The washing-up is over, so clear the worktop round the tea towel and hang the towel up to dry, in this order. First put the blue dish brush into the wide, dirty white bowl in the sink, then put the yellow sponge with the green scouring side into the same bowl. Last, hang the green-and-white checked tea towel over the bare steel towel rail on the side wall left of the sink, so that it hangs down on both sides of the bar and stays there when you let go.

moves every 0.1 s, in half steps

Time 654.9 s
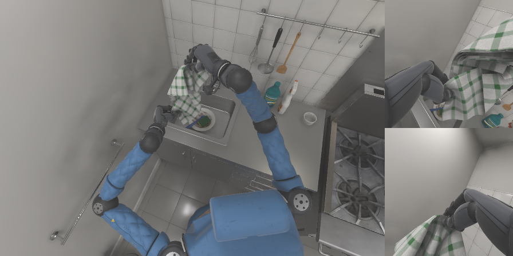C562 R493628385445572543470436571000t517536624i524553626m506553626r487548621e568675349 L474680370571547553560500420000t516464624i524449625m506450625r487452621e410698276

L446442464502500502500
L450438466504500506500
L456432470506500508500
L462426474508498510500
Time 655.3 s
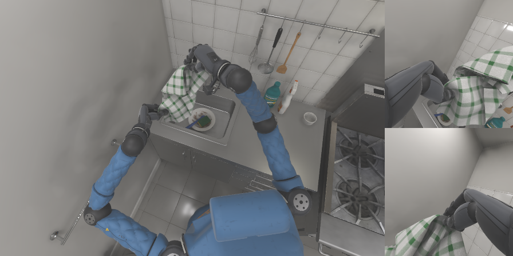C562 R493628385445572543470436571000t517536624i524553626m506553626r487548621e568675349 L463667364569548555560505420000t516464624i524449625m506450625r487452621e406693269

L470420480510498514500
L476418486512498518500
L486414492514498520500
L492412496516498522500
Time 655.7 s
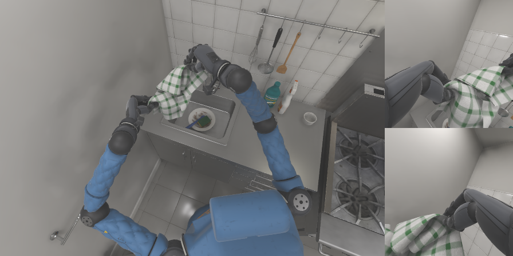C562 R493628385445572543470436571000t517536624i524553626m506553626r487548621e568675349 L457649362561551560559521422000t516464624i524449625m506450625r487452621e407685267

L498412498518498524500
L500412500518496524500
L502410500520496524500
L502412500520496524500
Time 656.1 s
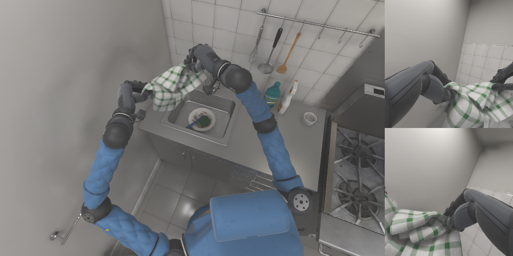C562 R493628385445572543470436571000t517536624i524553626m506553626r487548621e568675349 L456630363550552569555542428000t515464624i524449625m506450625r487452621e413676270

L500412500518496524500
L500412500518498524500
L502412500518498524500
L502414500518496524500
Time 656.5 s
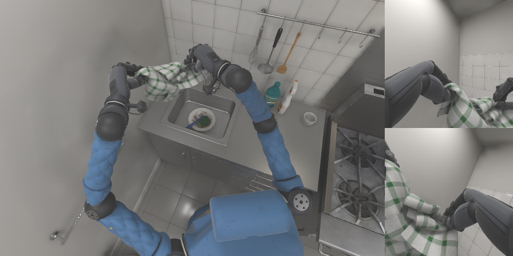C562 R493628385445572543470436571000t517536624i524553626m506553626r487548621e568675349 L455612364539551576547560435000t515464624i524450625m506450625r487452621e420666271

L500424500518496520500
L500436500516498516500
L500454498510498512500
L502470498506500508500
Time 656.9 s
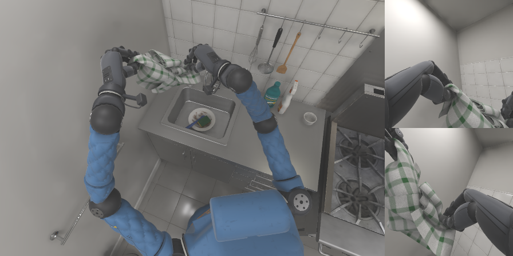C562 R493627385445572543470436571000t517536624i524553626m506553626r487548621e568675349 L455600364533548581540571442000t515464624i524450625m506450625r487452621e426660272

L502484496
L502494496502500500500
hold
hold
hold
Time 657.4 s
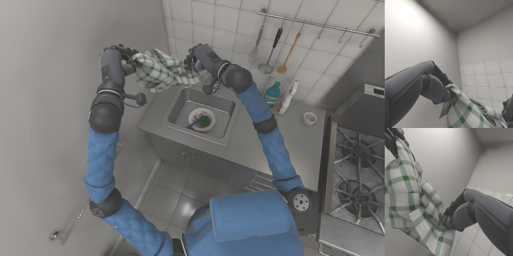C562 R493627385445572543470436571000t517536624i524553626m506553626r487548621e568675349 L454599364532548582540572443000t515464624i524450625m506450625r487452621e427659272

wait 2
Rt504532485i498480491m500490494r500501500
Rt502516493i500494497m500500497r499508501
Rt501494499i501511499m500513499r498518501
Rt500485500i502518499m500519500r498521501
Rt500482500i502519498m500517499r499514499
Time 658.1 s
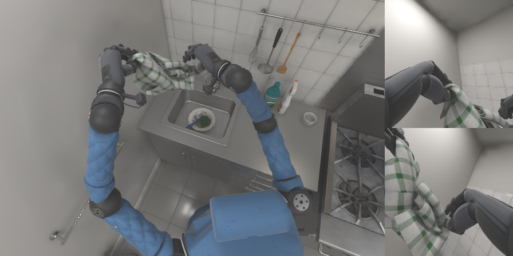C562 R493628385445572543470436571020t517529624i525565625m506567625r486566622e568675349 L454599364532548582540572443000t515464624i524450625m506450625r487452621e427659272

Ri501513500m500510500r499508499
Rt500495500i500504500m500502500r500504499
Rr500503500
Rt500501500m500499500
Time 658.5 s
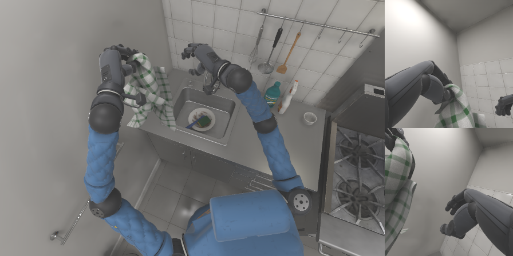C562 R493628385445572543470436571035t517521624i526573625m506572625r485572621e568675349 L454599364532548582540572443000t515464624i524450625m506450625r487452621e427659272

Rt500501500r500501500
hold
hold
hold
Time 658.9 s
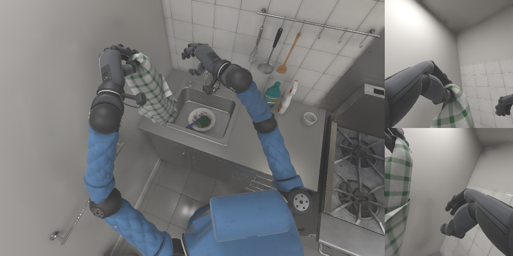C562 R493628385445572543470436571034t517521623i526572625m506572625r485572621e568675349 L454599364532548582540572443000t515464624i524450625m506450625r487452621e427659272

hold
R508494496
R518490496
R536480496
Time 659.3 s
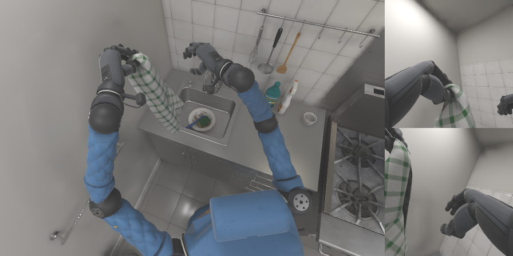C562 R495626385446572543470436571034t517521623i526572625m506572625r485572621e568675349 L454599364533548582540572443000t515464624i524450625m506450625r487452621e427659272

R558468494
R574460491e544474500
R582458493e556468498
R584464495e554478500
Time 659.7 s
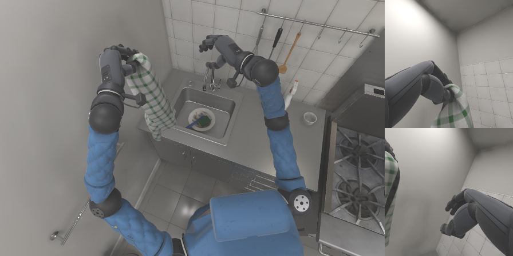C562 R511618384445572543470435570034t517521623i526572625m506572625r485572621e578670349 L454599364532548582540572443000t515464624i524450625m506450625r487452621e427659272

R588476497498500498500 L498496496500498502500
R586500501 L490498494500496502500
R580532505500498496500 L482500490500496502500
R568560511500496494500 L474500486502494504500
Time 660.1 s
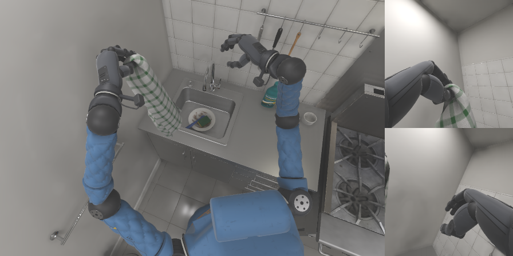C562 R529622385447573542468436570034t517521623i526572625m506572625r485572621e589673351 L452599363530548583540572444000t515464624i524450625m506450625r487452621e426659272

R558576514498496492500 L466500484502490508500
R550584514498498492500 L458500480500490508500
R548586512498498492500 L452500476500488508500
R548586512498496492500 L448500474502486510500
